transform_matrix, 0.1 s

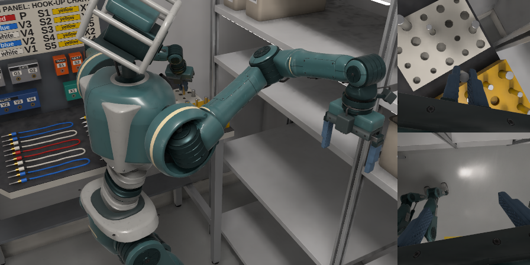R 317 -490 365, 0 0 -100, 0 -100 0, 110. L 491 442 111, 34 26 -90, 61 -79 0, 14. Base. Camera -423 -935 936, 49 68 -54, 81 -59 -1
right matrix: 1.000 0.000 0.000 0.317 0.000 -1.000 0.000 -0.490 0.000 0.000 -1.000 0.365; gripper: 0.110
left matrix: 0.712 0.614 0.340 0.491 0.555 -0.789 0.262 0.442 0.430 0.002 -0.903 0.111; gripper: 0.014
base: 0.000 0.000 0.000

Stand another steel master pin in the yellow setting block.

right matrix: 1.000 0.000 0.000 0.317 0.000 -1.000 -0.001 -0.490 0.000 0.001 -1.000 0.365
left matrix: 0.713 0.615 0.335 0.452 0.558 -0.788 0.260 0.417 0.424 0.001 -0.906 0.096; gripper: 0.000
